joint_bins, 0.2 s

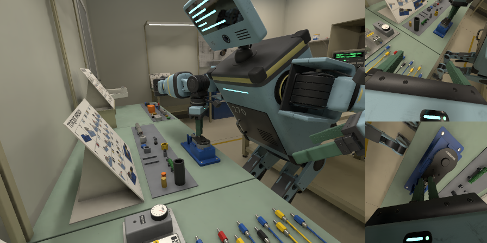R joints 120 21 -83 131 -88 96 -27, 320 -47 90, 1 -1 -100, 67 74 0, 11. L joints 135 127 -88 128 141 -78 -64, 274 406 195, 34 -75 -58, -91 -41 0, 110. Torso joints 327. Base. Camera 631 651 368, -31 -91 -28, -94 34 -6

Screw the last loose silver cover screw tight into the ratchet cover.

127 127 126 128 126 127 129 25 128 128 128 128 128 128 128 255 128 128 128 128
